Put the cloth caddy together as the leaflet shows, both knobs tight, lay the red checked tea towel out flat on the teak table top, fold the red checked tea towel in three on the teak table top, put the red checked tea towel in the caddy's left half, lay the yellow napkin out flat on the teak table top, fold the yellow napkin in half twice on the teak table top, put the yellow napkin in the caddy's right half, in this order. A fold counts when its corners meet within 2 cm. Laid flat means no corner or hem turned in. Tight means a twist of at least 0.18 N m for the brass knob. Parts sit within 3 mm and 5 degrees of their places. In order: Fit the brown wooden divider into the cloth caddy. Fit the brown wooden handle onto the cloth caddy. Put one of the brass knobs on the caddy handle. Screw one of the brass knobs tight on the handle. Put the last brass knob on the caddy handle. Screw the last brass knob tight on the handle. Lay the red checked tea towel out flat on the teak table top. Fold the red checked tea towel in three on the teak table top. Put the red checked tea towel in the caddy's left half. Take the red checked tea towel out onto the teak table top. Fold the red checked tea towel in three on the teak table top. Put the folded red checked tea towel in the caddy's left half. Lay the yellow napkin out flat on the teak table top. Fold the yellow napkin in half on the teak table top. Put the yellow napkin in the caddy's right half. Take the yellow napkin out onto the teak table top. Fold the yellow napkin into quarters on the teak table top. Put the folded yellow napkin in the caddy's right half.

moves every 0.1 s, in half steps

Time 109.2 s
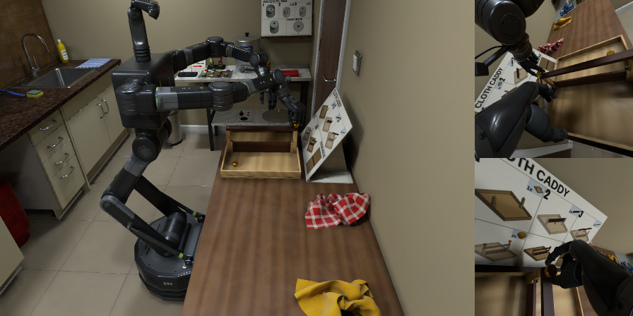C533 R558664582500600501583501445005t501533625i530560626m506545570r490542561l478541556e476611543 L529657625499600503454497589069t515495625i524411625m506411625r490459566l478461560e463603701

hold
Rt508506500
Ri495493498
Rt508506499
Rt509506499i496493497
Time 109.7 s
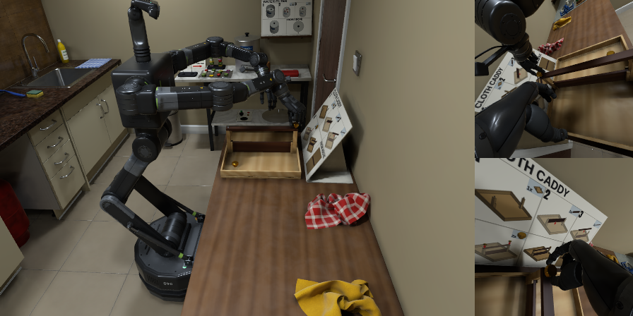C533 R558664582500600501583501445007t502532624i527562626m506545570r490542561l478541556e476611543 L529657625499600503454497589069t515495625i524411625m506411625r490459566l478461560e463603701

Ri497493497
Ri497493497
Rt504507499i498494498
Rt500501500i501499499
Rt497497500i503503500
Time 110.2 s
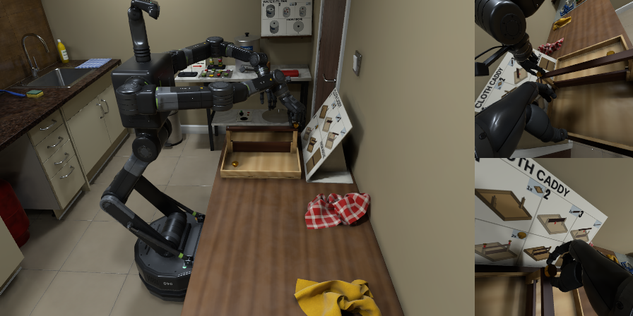C533 R558664582500600501583501445009t502530624i528563625m506545570r490542561l478541556e476611543 L529657626499600503454497589069t515495625i524411625m506411625r490459566l478461560e463603701

Rt499496500i501504500
Rt504495500i496506500
Rt510494500i491506500
Rt513495500i488504500
Rt499500500i501499500
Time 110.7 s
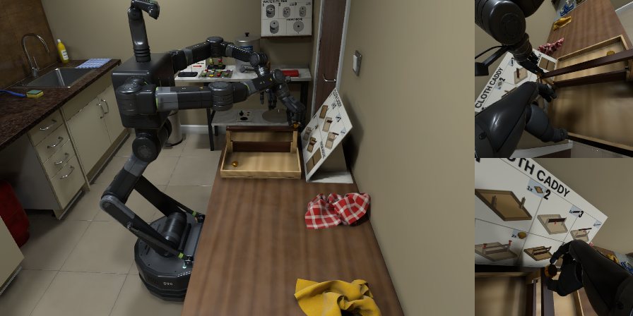C533 R558664582500600501583501445020t512523624i519571625m506545570r490542561l478541556e476611543 L529657626499600503454497589069t515495625i524411625m506411625r490459566l478461560e463603701

Rt501500500i498500500m500499502r500499501l500500501
Rt503499500i496501500m500499504r500500502l500500502
Rm500499504r500500502l501498504
Rt504507500i495499500r500499504
Rt501506500i498496500r500498503
